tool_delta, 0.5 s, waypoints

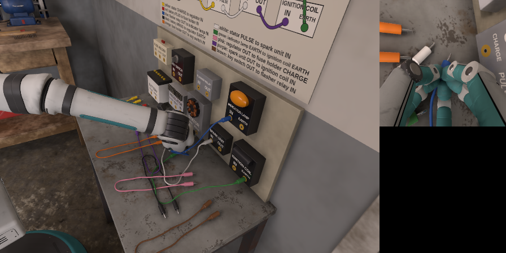R -9 527 640, 6 72 69, 93 22 -30, 7, tips 0 -12 146, 9 -3 144, 8 9 145, -4 10 145, -10 -5 145. Base. Camera 553, 3 59 80, 100 -5 0

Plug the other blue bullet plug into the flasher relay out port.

R503499496500500500503t500499501i503499503m500501502r495500502l498502502 B500500500
